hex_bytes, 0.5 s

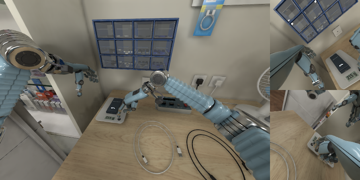R -15 367 353, 22 98 3, -97 21 14, 0, tips 34 119 85, 32 166 128, 6 62 69, -10 58 63, -22 58 56. L -230 219 388, 0 100 0, -15 0 -99, 108, tips 16 -23 126, 25 -155 127, 6 -155 127, -11 -156 122, -28 -156 103. Camera 432, 0 53 85, 100 0 0

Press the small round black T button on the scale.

7FB7EE7CF800800801FFF8008008007FF8107FD8008008008008008008008008008017FF800800800801000800800800800800800800800800800800800800800800
